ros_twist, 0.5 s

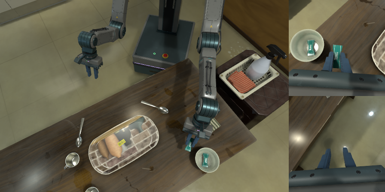R 685 -269 603, 34 -3 -94, -8 -100 0, 31. L 903 302 598, 50 -5 -86, -10 -99 0, 17. Camera 1104 171 1418, -41 -15 -90, -28 96 -3

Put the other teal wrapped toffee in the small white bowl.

right_twist: {linear: {x: 0.000, y: 0.000, z: 0.000}, angular: {x: 0.00, y: 0.00, z: 0.00}}
right_gripper: {position: 0.031}
left_twist: {linear: {x: 0.041, y: 0.137, z: -0.016}, angular: {x: 0.00, y: -0.47, z: 0.26}}
left_gripper: {position: 0.000}
